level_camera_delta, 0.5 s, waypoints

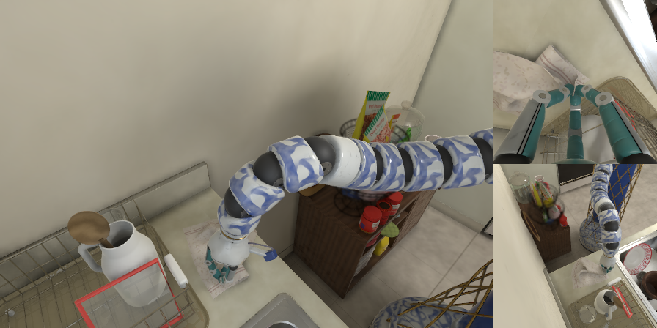R -83 611 331, -26 96 -8, -63 -23 -75, 0, tips 0 -9 148, 5 4 148, -5 4 148. Camera 1573, -2 64 77, 100 4 0

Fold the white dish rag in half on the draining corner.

R494521493505486495543t500531479i467479467m535479466
